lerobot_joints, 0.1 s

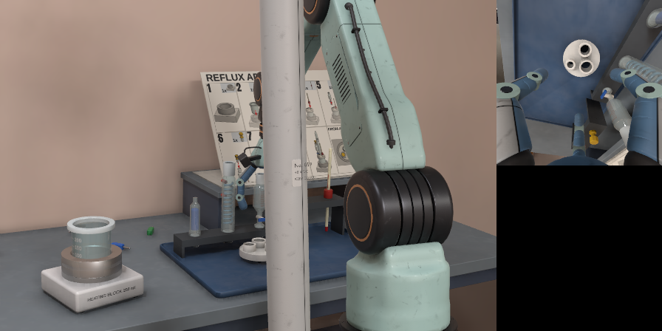R joints 10 24 98 1 50 -1, 493 -92 999, 2 -1 -100, 99 -17 2, 104, tips 0 -60 146, 52 30 146, -52 30 146. Torso joints 289. Base. Camera -776 640 1403, 86 -46 -21, -46 -89 3
{"j1.pos": 10.2, "j2.pos": 23.9, "j3.pos": 98.2, "j4.pos": 0.9, "j5.pos": 49.8, "j6.pos": -0.8, "grip.pos": 73, "thumb_x.pos": 0.0, "thumb_y.pos": -59.9, "thumb_z.pos": 146.2, "index_x.pos": 51.8, "index_y.pos": 29.9, "index_z.pos": 146.3, "middle_x.pos": -52.0, "middle_y.pos": 29.9, "middle_z.pos": 146.4, "t1.pos": 289.3, "forward.pos": 0.0, "left.pos": 0.0, "turn_left.pos": 0.0}

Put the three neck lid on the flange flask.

{"j1.pos": 8.4, "j2.pos": 25.8, "j3.pos": 99.3, "j4.pos": 1.0, "j5.pos": 47.6, "j6.pos": 3.5, "grip.pos": 73, "thumb_x.pos": 0.0, "thumb_y.pos": -60.1, "thumb_z.pos": 146.2, "index_x.pos": 51.7, "index_y.pos": 30.5, "index_z.pos": 146.2, "middle_x.pos": -52.3, "middle_y.pos": 30.0, "middle_z.pos": 146.2, "t1.pos": 289.3, "forward.pos": 0.0, "left.pos": 0.1, "turn_left.pos": 0.0}
